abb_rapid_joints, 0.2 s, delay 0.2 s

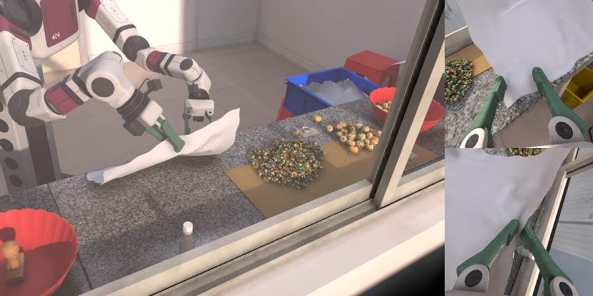R joints 40 48 89 57 -85 -51, 607 -388 916, 63 23 -74, 73 -49 47, 1. L joints 56 -13 45 53 -55 -62, 601 -151 792, 29 -87 -40, -95 -31 0, 51. Torso joints 627. Camera 845 -1125 1433, -15 82 -56, 97 23 8
T_ROB_R: MoveAbsJ [39.7,48.1,88.7,57.2,-84.9,-50.9], vmax, fine, tool0;
T_ROB_R: g_MoveTo 1.4;
T_ROB_L: MoveAbsJ [56.3,-13.4,44.7,53.3,-55.3,-61.5], vmax, fine, tool0;
T_ROB_L: g_MoveTo 50.7;
Set_torso [627.1];

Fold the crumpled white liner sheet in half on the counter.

T_ROB_R: MoveAbsJ [39.7,48.2,88.7,57.3,-84.9,-50.9], vmax, fine, tool0;
T_ROB_R: g_MoveTo 0.5;
T_ROB_L: MoveAbsJ [58.3,-13.0,37.7,56.5,-51.3,-66.2], vmax, fine, tool0;
T_ROB_L: g_MoveTo 35.9;
